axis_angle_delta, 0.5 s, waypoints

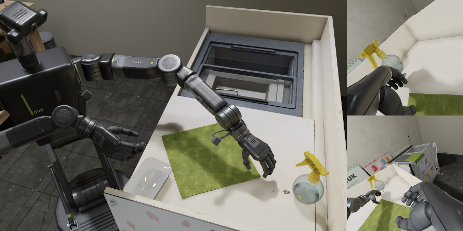R 489 234 235, 1 85 -53, 100 -3 -3, 33, tips 15 23 124, 21 71 125, 4 71 125, -13 71 122, -27 74 109. L 658 596 35, 24 8 -97, -91 -33 -25, 53, tips 15 -13 124, 21 -81 125, 4 -80 126, -13 -81 122, -28 -83 110. Camera 1079 104 919, -65 28 -70, 45 89 -5

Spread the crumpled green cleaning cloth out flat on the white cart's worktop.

right position: 0.0 0.0 0.0; thumb: 0.0 0.0 0.0; index: 0.0 0.0 0.0; middle: 0.0 0.1 0.0; ring: 0.0 0.0 0.0; little: -0.1 0.0 0.0
left position: 1.5 -0.2 4.5; rotation: 0.47 -0.78 0.42 0.1; gripper: 5.3; thumb: 0.0 0.0 0.0; index: 0.0 0.0 0.0; middle: 0.0 0.0 0.0; ring: 0.0 0.0 0.0; little: 0.0 0.0 0.0
